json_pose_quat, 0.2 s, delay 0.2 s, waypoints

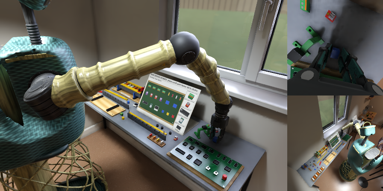R 880 -266 768, 0 0 -100, 41 -91 0, 33. Base. Camera 166 -936 1515, 32 82 -47, 93 -37 -1
{"arm": {"position": [0.880, -0.266, 0.768], "rotation": [0.000, 0.978, 0.209, -0.002], "gripper": 0.033}, "base": [0.000, 0.000, 0.000]}

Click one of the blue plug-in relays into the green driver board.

{"arm": {"position": [0.880, -0.267, 0.762], "rotation": [0.000, 0.979, 0.205, -0.001]}}
